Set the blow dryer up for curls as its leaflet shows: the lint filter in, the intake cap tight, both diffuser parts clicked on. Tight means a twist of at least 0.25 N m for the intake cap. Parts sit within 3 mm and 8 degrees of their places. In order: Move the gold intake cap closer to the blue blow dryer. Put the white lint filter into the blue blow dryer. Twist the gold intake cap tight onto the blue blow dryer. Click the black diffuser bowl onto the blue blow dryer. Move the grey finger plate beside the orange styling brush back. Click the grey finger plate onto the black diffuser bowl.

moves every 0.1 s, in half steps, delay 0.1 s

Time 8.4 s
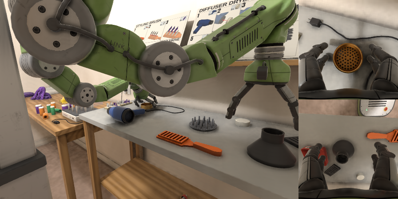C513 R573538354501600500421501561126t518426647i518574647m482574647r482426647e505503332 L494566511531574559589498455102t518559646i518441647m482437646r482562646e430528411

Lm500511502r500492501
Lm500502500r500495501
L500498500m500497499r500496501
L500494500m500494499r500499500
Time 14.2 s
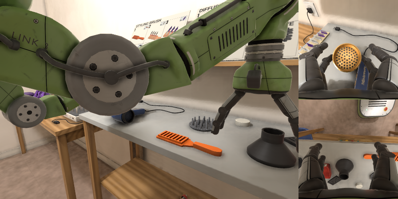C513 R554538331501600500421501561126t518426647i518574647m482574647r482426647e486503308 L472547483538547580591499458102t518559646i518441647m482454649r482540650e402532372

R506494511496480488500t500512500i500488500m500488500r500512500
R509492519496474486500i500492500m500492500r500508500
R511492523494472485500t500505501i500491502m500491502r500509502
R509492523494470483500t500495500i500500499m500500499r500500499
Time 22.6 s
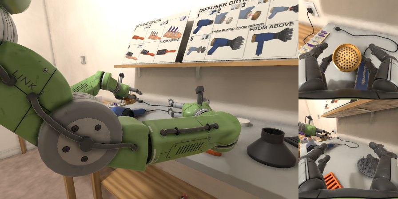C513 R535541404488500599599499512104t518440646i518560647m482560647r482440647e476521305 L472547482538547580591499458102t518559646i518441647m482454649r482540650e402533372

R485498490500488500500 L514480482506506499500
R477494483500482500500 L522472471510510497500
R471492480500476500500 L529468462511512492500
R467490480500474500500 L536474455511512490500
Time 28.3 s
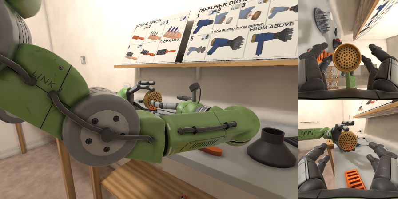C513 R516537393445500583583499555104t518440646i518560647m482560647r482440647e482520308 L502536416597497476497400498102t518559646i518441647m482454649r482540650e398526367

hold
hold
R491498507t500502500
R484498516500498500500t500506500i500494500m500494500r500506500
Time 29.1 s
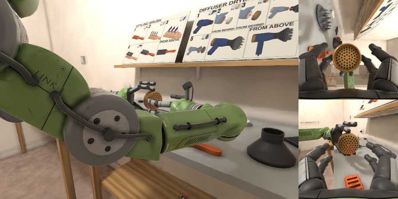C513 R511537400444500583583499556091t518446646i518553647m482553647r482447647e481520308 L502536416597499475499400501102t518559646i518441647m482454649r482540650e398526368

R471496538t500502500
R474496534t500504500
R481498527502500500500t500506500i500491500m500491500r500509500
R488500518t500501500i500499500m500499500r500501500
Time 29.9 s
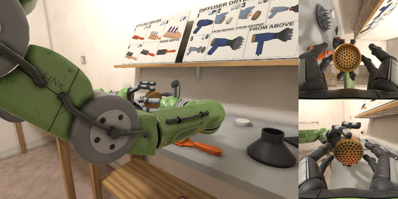C513 R504537410444500583583499556084t518450647i518549647m482549647r482451647e480521309 L502536416597499475499400501102t518559646i518441647m482454649r482540650e398526368

Rt500504500i500498500m500498500r500502500
Rt500510500i500492500m500492500r500508500
Rt500513500i500489500m500489500r500511500
Rt500509500i500488500m500488500r500512500
Rt500507500i500489500m500489500r500511500
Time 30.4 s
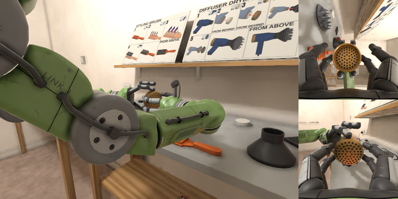C513 R504537410444500583583499556068t518459647i518543647m482543647r482457647e480521309 L502536416597499475499400501102t518559646i518441647m482454649r482540650e398526368

Rt500505499i500493499m500492499r500506499
Rt500517497i500477495m500476495r500523495
Rt500527492i500462488m500461488r500538488
Rt500530491i500458486m500458486r500541486
hold
Rt499528492
hold
Rr500540487
Lm500508500r500492499
Lm500503500r500497500
Li500499500m500499500r500501500
Lt500502500i500498500m500499500r500501500
Lt500503500i500497500m500498500r500502500
Lt500504500i500497500m500498500r500503500
Lt500505500i500494500m500493500r500509500
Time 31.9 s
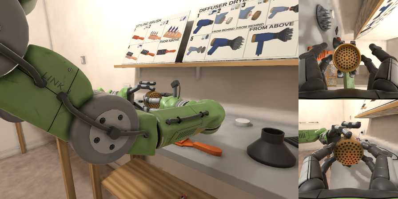C513 R504537410444500583583499556060t519463646i518539646m482539646r482462646e480521309 L502536416597499475499400501104t518560646i518440647m482451649r482541650e398526368

Lt500502500i500496500m500491499r500515499
Lt500499500i500499500m500492499r500514498
Lt500497500i500503500m500494498r500510497
Li500504500
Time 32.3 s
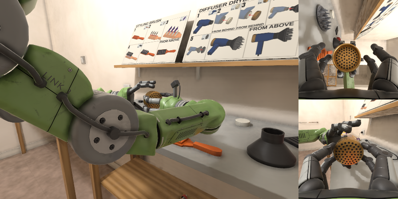C513 R504537410444500583583499556060t519463646i518539646m482539646r482462646e480521309 L502536416597499475499400501114t518564646i518434647m482444648r482553650e398526368

Lr500503498
Lr500502499
Lm500499500
hold
R500498498 L498498500t500499500
R507500493 L491498511504504501500
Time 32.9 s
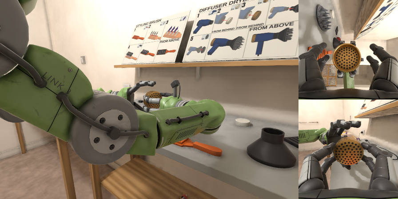C513 R504537410444500583583499556060t519463646i518539646m482539646r482462646e480521309 L502536416597499475499400501107t518562646i518439647m482439647r482560647e398526368

R515500490498500498500 L483498526508510503500
R514500496493502493500 L475496542517516504500
R509500505486502490500 L470494548521520505500
R505500509482502488500 L467488543523522507500
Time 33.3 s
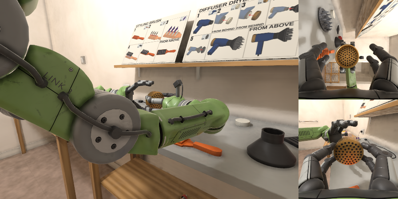C513 R507537409444503583583498556060t519463646i518539646m482539646r482462646e481521310 L499536421595502469500400495106t518561646i518439647m482439647r482560647e401525374

R506498511480502487500 L466486533525522507500
R505498509480502487500 L469486524527524506500
R505500509480502487500 L475488522527524506500
R506500511480502487500 L478486519525524509500
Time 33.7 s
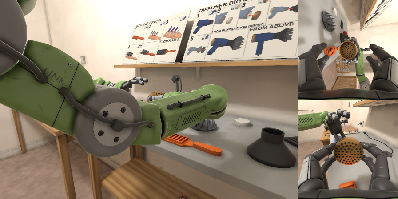C513 R508538411446519582583498555060t519463646i518539646m482539646r482462646e482519310 L492534428589513455503403477106t518561646i518439647m482439647r482560647e405522386

R506500511480502487500 L480486519525524509500
R506502511480502487500 L482484519527524508500
R504504512478502487500 L482482517527522508500
R506502511478502487500 L482480515525522509500
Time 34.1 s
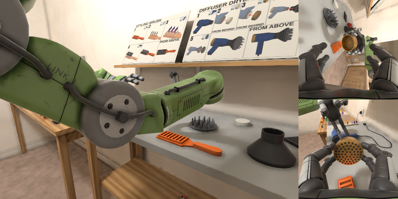C513 R509539414449534579584498554060t519463646i518539646m482539646r482462646e483517312 L488533432580525446502408461106t518561646i518439647m482439647r482560647e409517395

R505502509480502487500 L484482512525524509500
R505502507480502489500 L484482512525524509500
R503504508478502489500 L484484514527522508500
R504504512478502489500 L484488516527522508500
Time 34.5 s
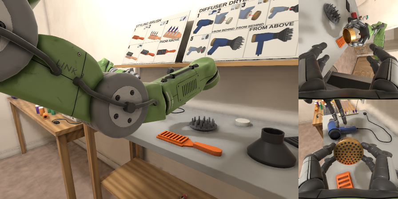C513 R511540416455552573585499553060t519463646i518539646m482539646r482462646e485514315 L484529435567542439499418442106t518561646i518439647m482439647r482560647e412511402

R502504514480502487500e508494515 L484490516525524509500e517450524
R502506512480502487500i501459486m501458486r501540487 L482492515525524509500
R504506514478504489500i501459486m501458486r501540487 L480494513527522508500
R504508512478504489500i501459487m501458486r501540487 L478498513527522508500
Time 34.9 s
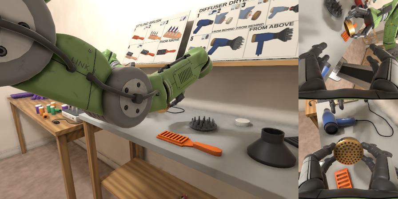C513 R512542419461564566585499552060t519463646i518539646m482539646r482462646e486512319 L480528439556556438494429430106t518561646i518439647m482439647r482560647e415501407

R504504512480504489500i501459487m501458486r501540487 L476500513525524507500
R504506512480504489500i501459487m501458486r501540487 L474502516525524507500
R504508512478504489500i501459487m501458486r501540487 L474502518525522509500
R502512514478506489500i501459487m501458486r501540487 L476502517527522508500
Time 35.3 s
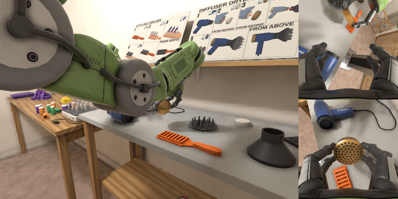C513 R513544422468576556587500550060t519463646i518539646m482539646r482462646e488509325 L475528442542570442484443420106t518561646i518439647m482439647r482560647e416490408

R502514514478506489500i501459487m501458486r501540487 L476504515527524508500
R502518514478504489500i501459487m501458486r501540487 L476508515525524509500
R502518514481504491500i501459487m501458486r502540487 L476510515525522509500
R500520514481504491500i502459487m502458486r502540487 L478512515525522509500
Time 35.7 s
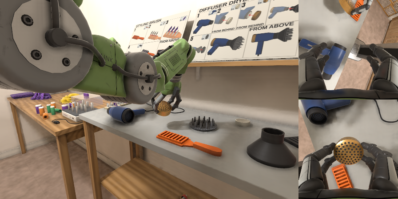C513 R514548425476587544588501547060t519463646i518539646m482539646r482462646e490506332 L470530447529582451473458413106t518561646i518439647m482439647r482560647e417485408

R498522514478504489500i502459487m502458486r502540487 L478512513527524508500
R498524514478504489500i502459487m502458486r502540487 L478514513527524506500
R500524512478504489500i502459487m502458486r502540487 L476516513525522507500
R499526510481504491500i502459487m502458486r502540487 L475520511525522509500
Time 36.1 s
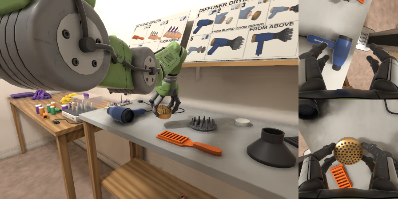C513 R514553428484594530590501544060t519463646i518539646m482539646r482462646e491503340 L464533451516592464460472412106t518561646i518439647m482439647r482560647e418488405

R500528512481504491500i502459487m502458486r502540487 L475522511525522509500e500532482
R502528512478506489500i502459487m502458486r502540487e502480548 L478522513525522509500e497532480
R502526512478504489500i502459487m502458486r502540487 L480520515525522507500
R499524510483504490500i502459487m502458486r502540487 L480518513523522507500
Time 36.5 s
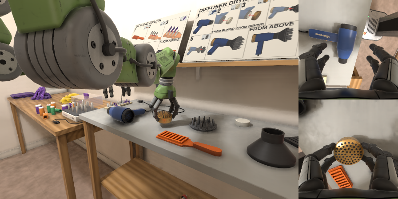C513 R515560431492599513591502541060t519463646i518539646m482539646r482462646e491500349 L458539455505598481446487417106t518561646i518439647m482439647r482560647e417495401

R497522508485504492500i502459487m502458486r502540487 L479518509521518507500e493532479
R499516504487504494500i502459487m502458486r502540487 L482514504517514506500
R498510500491502495500i502459486m502458486r502540487 L486510502513510504500
Ri502459486m502458486r502540487
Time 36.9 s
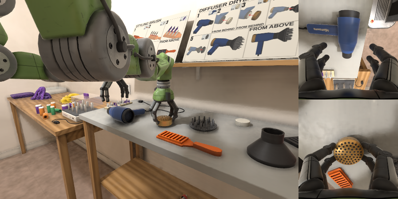C513 R515565433498600502592501538060t519463646i518539646m482539646r482462646e491497358 L455542458500600495436496423106t518561646i518439647m482439647r482560647e415502397

R500500498i502459487m502458486r502540487 L498502498
Ri502459487m502458486r502540487
Ri502459487m502458486r502540487
Ri502459486m502458486r502540487
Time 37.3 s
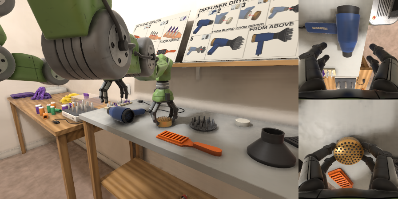C513 R515566433499600499593501538060t519463646i518539646m482539646r482462646e491496359 L453543458498600499434498425106t518561646i518439647m482439647r482560647e415504396

Ri502459486m502458486r502540487
Ri502459487m502458486r502540487
Ri502459487m502458486r502540487 L501498496
Ri502459487m502458486r502540487
Ri502459486m502458486r502540487
Ri502459486m502458486r502540487
Ri502459487m502458486r502540487
Ri502459487m502458486r502540487 L500502498t500495500i500504500m500505500r500495500
R500500498i502459487m502458486r502540487 L500512500502500498500e500504500
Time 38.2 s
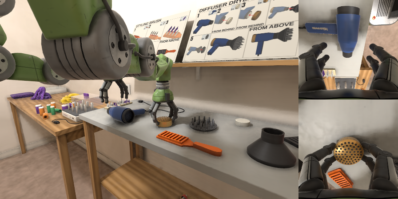C513 R515566433499600499593501538060t519463646i518539646m482539646r482462646e491496359 L453543458498600499434498425106t518561646i518439647m482439647r482560647e415504396

Ri502459487m502458486r502540487 L500524500i500504500m500505500r500495500e497506494
R498502498i502459487m502458486r502540487 L500536498t500498500i500504500m500504500r500497500
Ri502459487m502458486r502540487 L499544496i500504500
R498502498i502459487m502458486r502540487 L501548496t500502500i500501500r500498500
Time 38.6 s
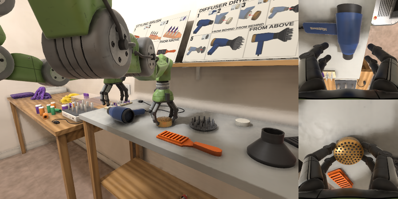C513 R514566433499600499593501538060t519463646i518539646m482539646r482462646e491496359 L454548459499600499434499425097t518556646i518443647m482445647r482555647e415505395

R498502498i502459487m502458486r502540487 L501546494t500494501i500510501m500511501r500488501
R499502496i502459487m502458486r503540487 L501542496t500499500i500501500m500501500r500499500
R499502496i503459487m503458486r503540487 L502534498t500499500m500498500r500503500
Ri503459487m503458486r503540487 L502524500
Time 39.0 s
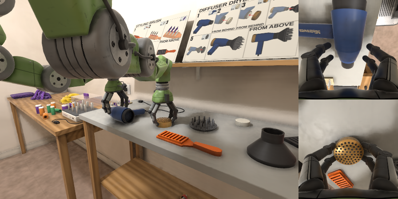C513 R514567433499600499593501538060t519463646i518539646m482539646r482462646e491497359 L454559458499600499434498425087t518553647i518450647m482451647r482548647e414510394

R498500498i503459486m503458486r503540487 L500514500
Ri503459486m503458486r503540487 L500506498
Ri503459487m503458486r503540487
Ri503459487m503458486r503540487
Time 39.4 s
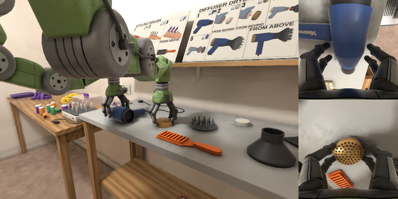C513 R514567433499600499593501538060t519463646i518539646m482539646r482462646e491497359 L454562459499600499434499425092t518554647i518447647m482447647r482554647e414512394

Ri503459487m503458486r503540487
Rt499514497i502478496m502478496r502521496 L498498498t500494500i500505500m500505500r500495500
Rt500499500i500499500m500499500r500501500 L494498499t500488500i500511500m500510500r500490500
Ri500501500m500501500r500499500 L494498499t500488500i500512500m500511500r500489500
Rt500499500i500501500m500501500r500499500 Li500512500m500511500r500489500
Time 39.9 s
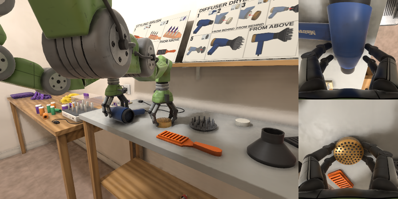C513 R514567433499600499593501538063t519461646i518540646m482541646r482461646e491497359 L453562459499600499434499425076t518545647i518453647m482453647r482548647e414512393

Rt500499500i500501500m500501500r500499500 Lt500505500i500499500m500512500r500488500
Rt500498500i500502500m500502500r500498500 Lt500509500i500499500m500512500r500488500
Rt500491500i500508500m500508500r500492500 Lm500512500r500488500
Rt500490500i500510500m500510500r500490500 Lt500495500i500507500m500507499r500494499
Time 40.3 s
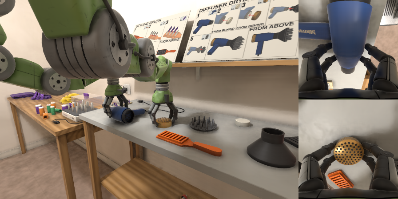C513 R514568433499600499593501538068t519459646i518543646m482543646r482459646e491497359 L453562459499600499434499425079t518550647i518455647m482464647r482536647e414512393

Ri500506500m500506500 Lt500479498i500524496m500523494r500477494
Rm500501500r500497500 Lt500469495i500539490m500537486r500463486
L500498498t500471494i500543487m500542483r500457483
hold
hold
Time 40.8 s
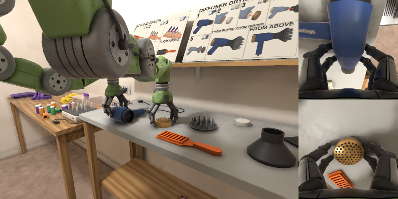C513 R514568433499600499593501538084t519450646i518550646m482550647r482450646e491497359 L453563459499600499434499425069t519543646i518458646m482466646r482535646e413512393

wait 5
R501484496502502500500 L500480498500500498500
R501468496502504500500 L500462498499498494500
R501452496506510499500 L501448494496496488500
R505444493510514497500t499500501 L501444490493492481500
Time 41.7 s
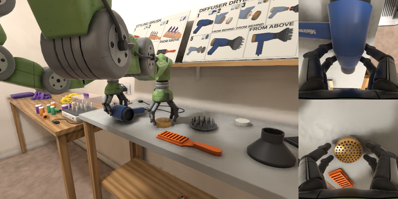C513 R514565433499600500593501537084t519450646i518550646m482550647r482450646e491496358 L453559459501600499434500425069t519543646i518458646m482467646r482535646e413511394

R514448486516520496500 L503450490493490477500
R522458481518522496500 L507460491492490473500
R527472476518524498500 L511470490490488471500
R531478474518524498500 L511476490490488471500
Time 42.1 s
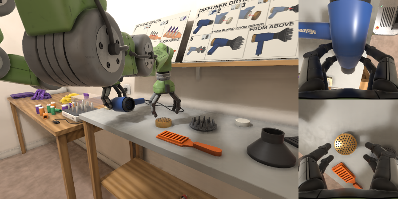C513 R517554432503599510597495524084t518450647i518550646m482550647r482450646e490496351 L455550457517598495439506421069t519543646i518458646m482467646r482535646e410507393

R534484471518524496500 L509480491490488471500
R536484471518524496500 L507482489490488471500
R540488470518524496500 L508484487490488471500
R542488470518524496500e499508478 L510486486490488471500e484516488
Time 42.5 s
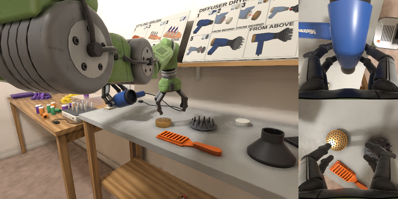C513 R525550427508597522599491505084t518450647i518550646m482550647r482450646e489499341 L457546456537592490449512415069t519543646i518458646m482467646r482535646e406507391

R542490470518524496500 L511488488490488473500
R542490470520524495500 L511490488492488473500
R542492470520524495500 L511492488492488471500
R544494470518524496500 L510494486490488471500
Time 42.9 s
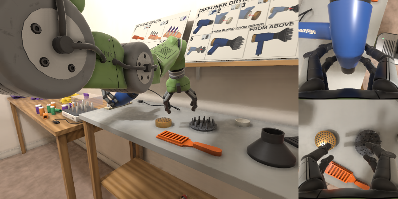C513 R533548422514594532599489488084t518450647i518550646m482550647r482450646e488502332 L460544454553584488458514410069t519543646i518458646m482467646r482535646e403510388

R549498471518524496500 L510496486490488471500
R551500473518522496500 L510498485492488471500
R555502474518524496500 L512500486492488471500
R559502476520524495500 L511502488492488473500
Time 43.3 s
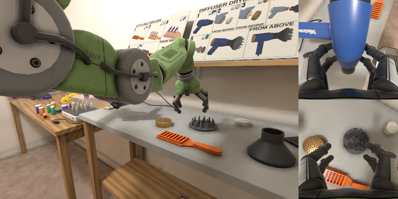C513 R543547416523588541595489470084t518450647i518550646m482550647r482450646e487506325 L463543451570571489469516406069t519543646i518458646m482467646r482535646e400513383

R563502475519524493500 L511502488492488473500
R565504477517524494500 L511502488490488471500
R570506478518524496500 L510504486490488471500
R572508480520524495500 L512504484492488471500
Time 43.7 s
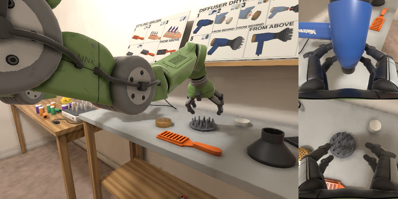C513 R558548411535581548587492451084t518450647i518550646m482550647r482450646e488509322 L467544449585552492482514403069t519543646i518458646m482467646r482535646e398517377

R575510486517524494500 L512506484492488471500
R576514492515522494500 L510506486492488473500
R575514504514516496500e535516521 L510510486492488473500e498506486
R575514514510512497500 L513512488492488471500
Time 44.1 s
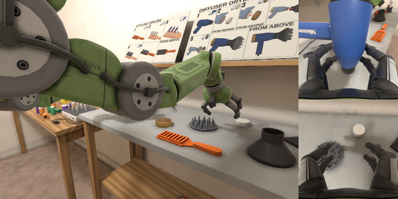C513 R575550409545574551577497436084t518450647i518550646m482550647r482450646e492511322 L470545447594534497494510401069t519543646i518458646m482467646r482535646e397520371

R574512524506508497500 L512514486492488471500
R569512531504506497500 L511512488492488473500
R557512537 L508512487493490475500
R547510536502502500500 L508510487493492477500
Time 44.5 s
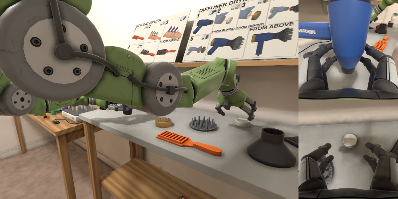C513 R591553414549571551572500431084t518450647i518550646m482550647r482450646e502511330 L473547445599514504504504400069t519543646i518458646m482467646r482535646e396522367

R536508529 L507508489496492482500
R523504521 L505506491496494488500
R510502511 L501502494
L499498496499500496500
